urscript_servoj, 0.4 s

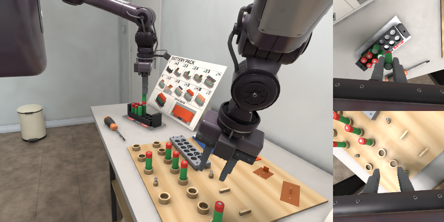R joints 96 68 -117 114 -56 6 98, 413 -233 121, 2 31 -95, 60 -76 -24, 36. L joints 101 52 -116 92 -72 7 -81, 505 303 151, 0 -2 -100, -50 -87 2, 17. Torso joints 840. Base. Camera 118 -520 389, 49 81 -34, 86 -50 5
servoj([1.6748, 1.1831, -2.0394, 1.9868, -0.9725, 0.1002, 1.7051]) # right
rq_move(172) # right
servoj([1.7576, 0.9105, -2.0205, 1.6009, -1.2545, 0.1180, -1.4106]) # left
rq_move(216) # left
set_torso([0.840])
set_base([0.000, 0.000, 0.0000])

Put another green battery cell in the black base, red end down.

servoj([1.7019, 1.0761, -2.0875, 2.0026, -1.1691, -0.1142, 1.8371]) # right
servoj([1.6774, 0.8731, -2.0682, 1.5477, -1.1570, 0.0748, -1.4226]) # left
rq_move(255) # left
set_torso([0.839])
set_base([0.000, 0.000, -0.0001])
